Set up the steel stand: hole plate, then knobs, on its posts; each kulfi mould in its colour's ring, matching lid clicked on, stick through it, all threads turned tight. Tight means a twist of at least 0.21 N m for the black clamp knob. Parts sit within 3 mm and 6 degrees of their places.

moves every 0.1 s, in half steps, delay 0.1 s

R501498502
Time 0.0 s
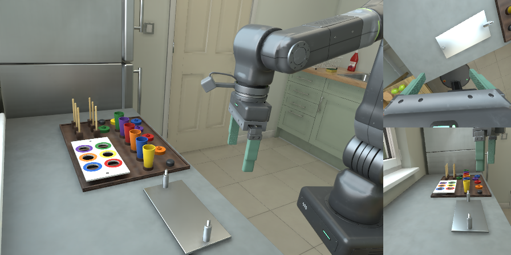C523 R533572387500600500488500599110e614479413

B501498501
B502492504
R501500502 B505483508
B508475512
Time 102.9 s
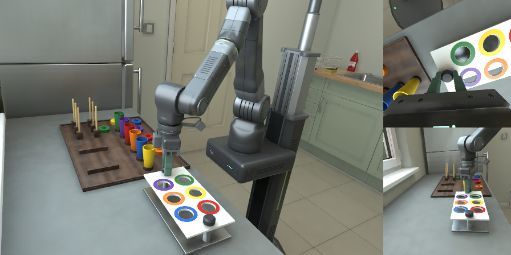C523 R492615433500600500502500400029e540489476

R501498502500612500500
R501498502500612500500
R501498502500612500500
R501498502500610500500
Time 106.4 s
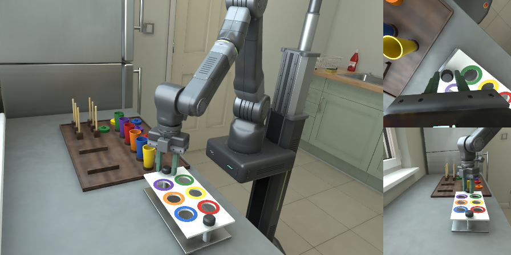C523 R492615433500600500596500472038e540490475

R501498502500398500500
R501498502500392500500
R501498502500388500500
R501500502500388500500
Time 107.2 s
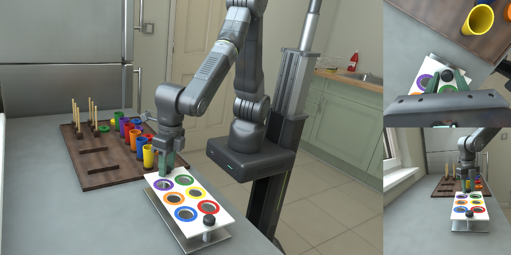C523 R492615433500600500524500597038e540490476

R501498502500390500500
R501498502500388500500
R501500502500388500500
R501500502500388500500
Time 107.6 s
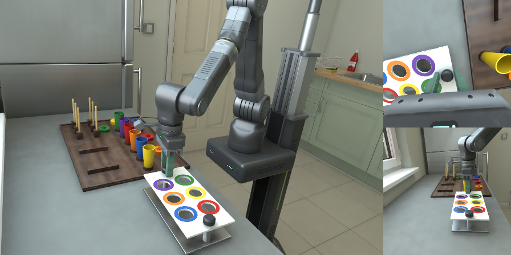C523 R492615433500600500444500583038e540489476

R501498502502388499500
R501498502500390500500
R501500502500394500500
R501498502500406500500
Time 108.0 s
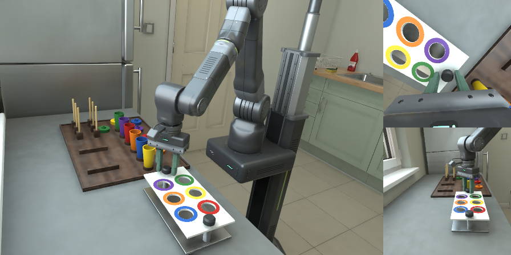C523 R492615433500600500401500515038e540490476

R501498502500442500500
hold
hold
R501498502500500500462
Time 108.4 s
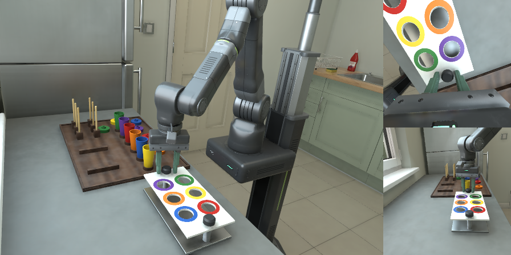C523 R492615433500600500402500480038e540490476

hold
hold
hold
hold
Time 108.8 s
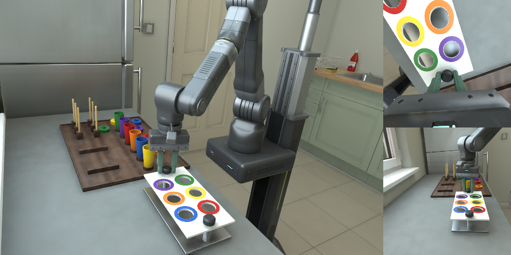C523 R492615433500600500402500480029e540490476

hold
R501500502500506500500
R501500502500536500500
R501500502500568500500
R501500502500592500500
R501500502500606500500
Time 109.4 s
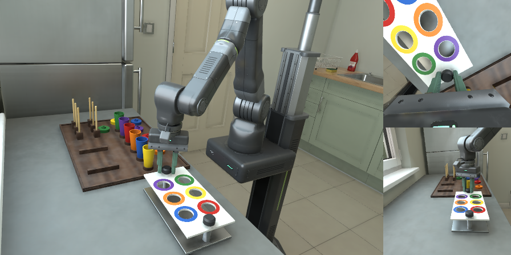C523 R492615433500600500401500515029e540490476

R501500502500610500500
R501500502500612500500
R501500502500612500500
R501500502500610500500
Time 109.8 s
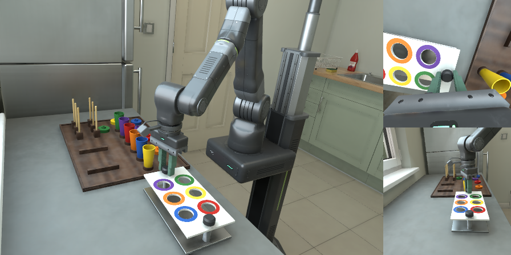C523 R492615433500600500444500583029e540490476

R501500502500600500500
R501500502500586500500
R501500502500564500500
R501500502500544500500
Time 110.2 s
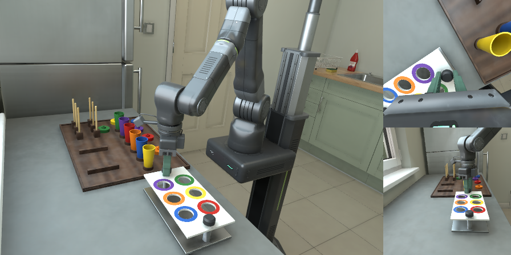C523 R492615433500600500510500599029e540490476

R501500502500542500500
R501500502500548500500
R501500502500552500500
R501500502500554500500
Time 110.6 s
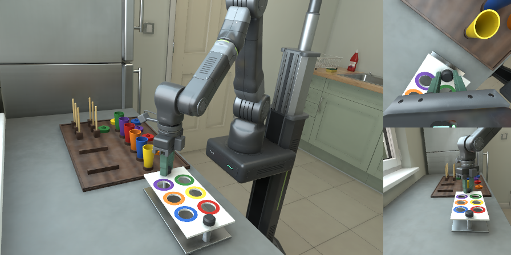C523 R492615433500600500543500590029e540490475

R501500502500554500500
R501500502500552500500
R501500502500544500500
R501500502500534500500
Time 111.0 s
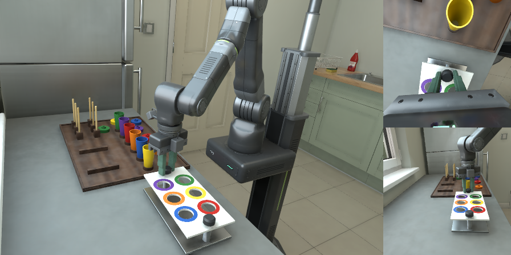C523 R492615433500600500574500568028e540490475

R501500502500520500500
hold
R501500502500504500500
hold
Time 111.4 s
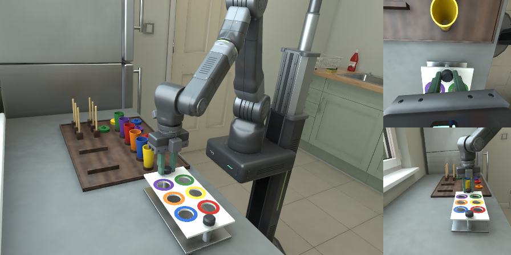C523 R492615433500600500581500559028e540490475

hold
R501500502500502500518
hold
hold
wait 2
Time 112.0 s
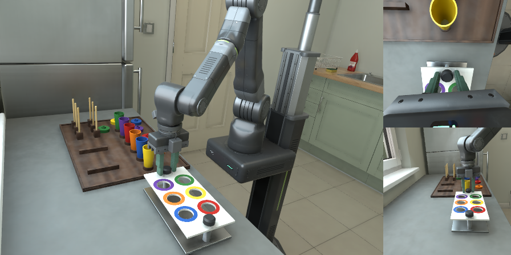C523 R492615433500600500581500558046e539490475

hold
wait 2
R501498502498500501460
R501498502498500501460
R501498502500500500460
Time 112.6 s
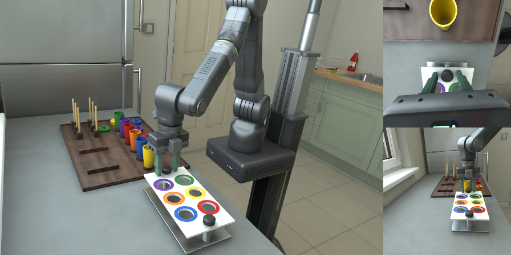C523 R492615433500600500581500558046e540490476

hold
hold
R502498503500500500470
hold
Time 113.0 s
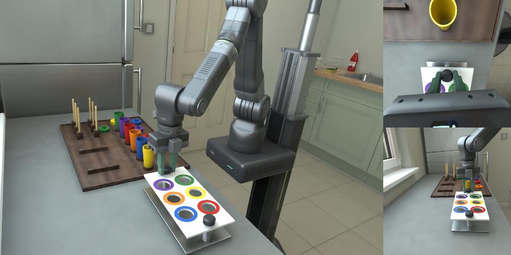C523 R492615433500600500581500558028e540490475

hold
R501498502500508500500
R501498502500520500500
R501498502500530500500
R501498502500536500500
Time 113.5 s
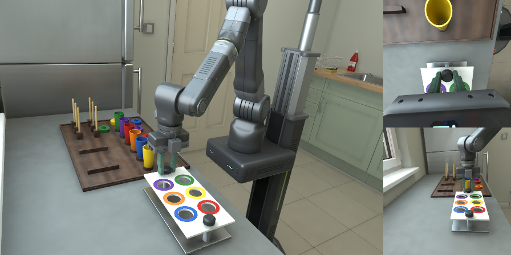C523 R492615433500600500587500549028e540490475

R501498502500530500500
hold
hold
hold
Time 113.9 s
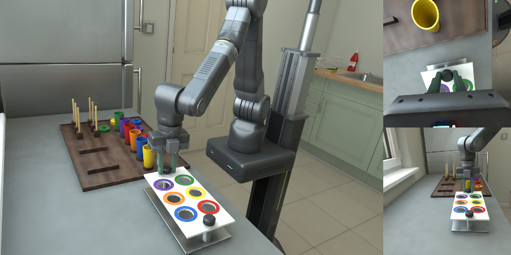C523 R492615433500600500593500538029e540490475

R500498504498502501517
hold
hold
hold
R501500502
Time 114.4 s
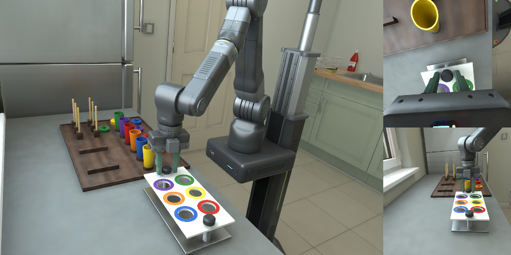C523 R492615433500600500593500537046e540489476

hold
hold
R501498502
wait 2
R501488502
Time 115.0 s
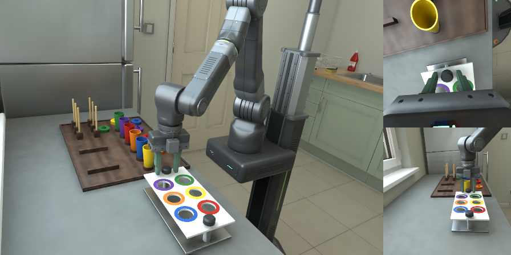C523 R492615433500600500593500537046e540490476

R499474505
R491454517500496500500
R482440532500488500510
R468438552500480500500
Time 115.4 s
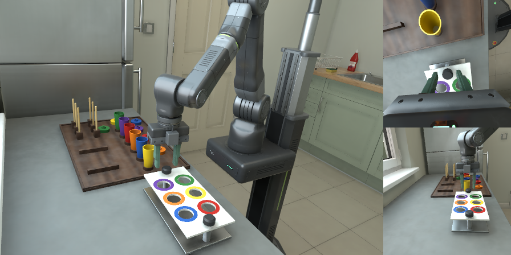C523 R490607436500600500591500541046e542486482

R455446569500474500500
R449460579500470500500
R451476578501470502500
R459496564503474501500
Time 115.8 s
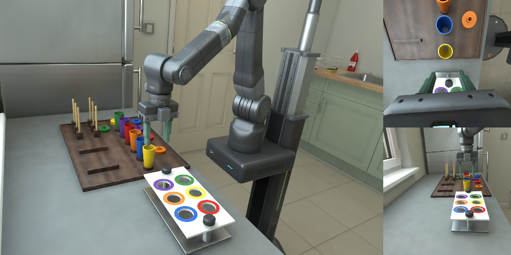C523 R480598452500600499581501559056e542483492

R470512548502482499500
R481520527500490500500
R493518511
R499510503
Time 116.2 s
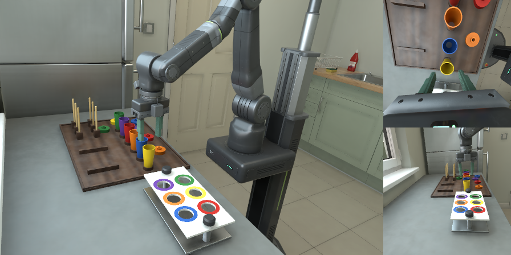C523 R475601458500600499575500566056e538484492

hold
hold
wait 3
R503506501
R503516501
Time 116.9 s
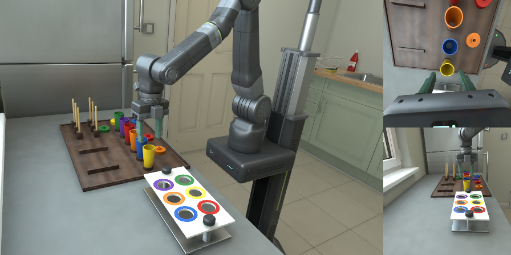C523 R475602458500600500575500566056e538484492

R503530501
R501538502
R501536502
R501528502
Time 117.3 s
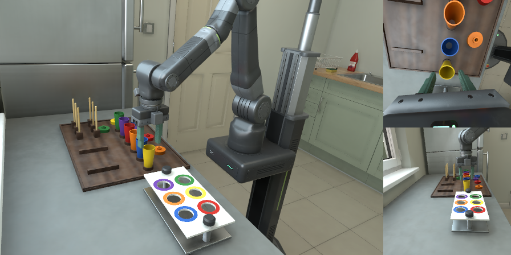C523 R475609458500600500575500566056e534486489

R503520501
R503512501
hold
hold
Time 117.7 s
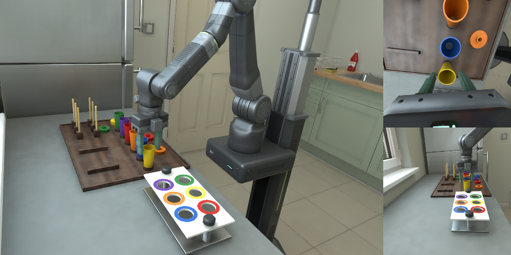C523 R475613458500600500575500566056e533487487

R501498502500498500460
R501498502500498500460
R501498502500500500460
R501500502500502500460
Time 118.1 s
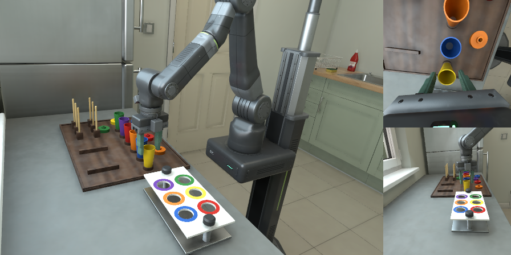C523 R475613458500600500575500566040e533487487

R501500502500500500490
R501500502500500500490
R501500502500500500490
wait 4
R503488501
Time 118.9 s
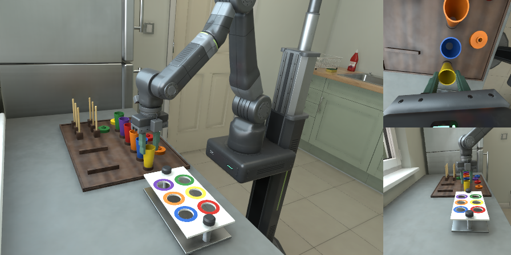C523 R475613458500600500575500566040e532487487

R503472501
R502448499
R508430493500498500500
R524422474500488500500
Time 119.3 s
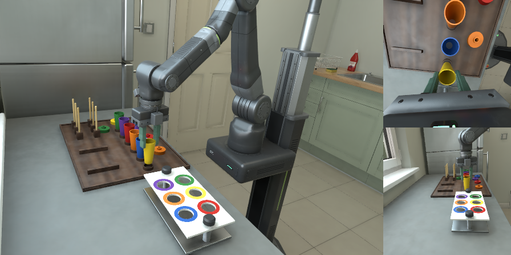C523 R476603458500600500575500567040e538484492

R541424452500478500500
R556440434500472500500
R564458424500468500500
R568474419500466500500
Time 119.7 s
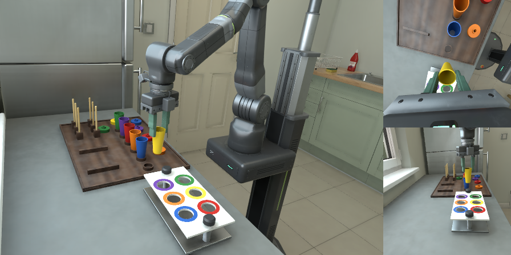C523 R487590444500600500560500580040e548481493

R569484417499464498500
R571492416499464498500
R569496417499464498500
R567502421500464500500
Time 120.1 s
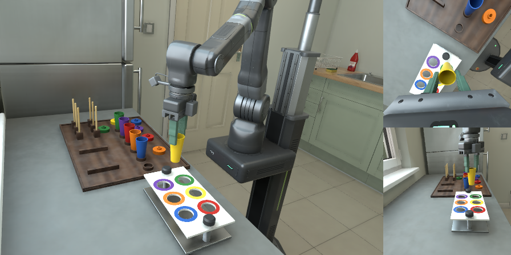C523 R502587426500600501536499593040e552482488

R563508425500468500500
R550518440499474498500
R536524455497480499500
R521524476497488499500
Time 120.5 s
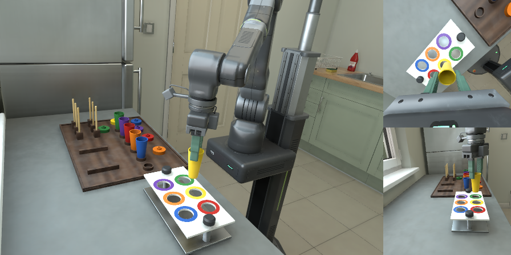C523 R512591412500600501517499599040e554485480

R509518492
hold
hold
hold
